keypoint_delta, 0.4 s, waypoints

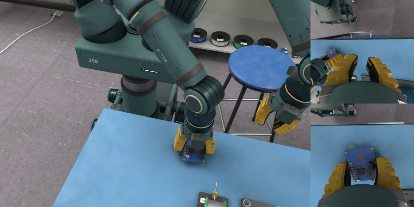R 111 629 431, 0 100 0, 99 0 -11, 55. L 289 531 436, -18 98 9, 87 20 -44, 24. Camera 648, 1 73 68, 100 -1 0

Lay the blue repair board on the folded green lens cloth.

R500493500488500502511500498 L500500500496499502504501498
